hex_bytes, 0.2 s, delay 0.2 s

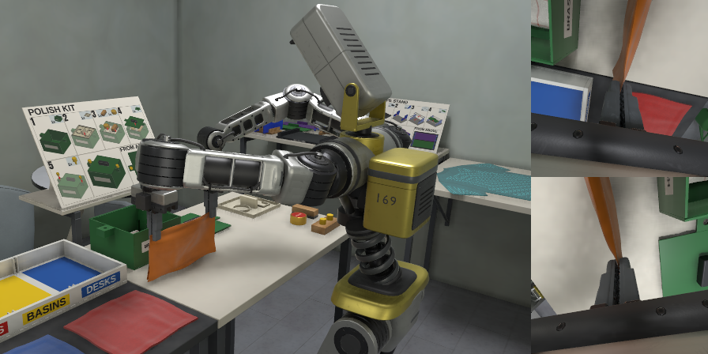R -132 486 1331, 0 100 0, -83 0 56, 4. L -251 485 1152, 0 100 -1, 83 0 -56, 2. Base. Camera 610, 1 27 96, 100 -4 0

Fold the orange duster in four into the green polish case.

80179A8417B580D801F1A80486384E833806801FFF800800800
